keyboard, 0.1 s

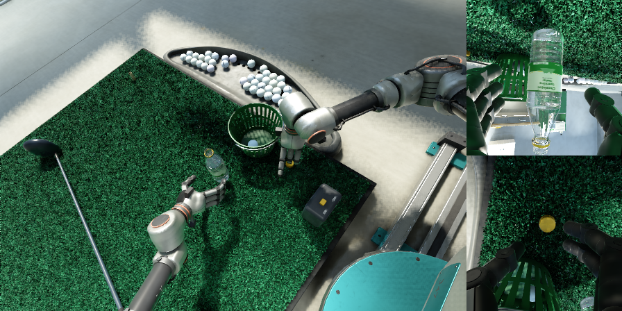R 95 711 383, 1 100 -1, -28 0 -96, 46, tips 0 -33 145, 23 31 146, 0 31 146, -23 99 132. L -208 689 272, 28 57 77, -94 0 34, 100, tips 0 59 145, 23 -58 147, 0 -58 147, -23 -58 147. Base. Camera 873, -15 87 47, 99 17 0

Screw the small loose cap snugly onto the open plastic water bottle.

R> f3 q2 x1 ring 0 -1 1
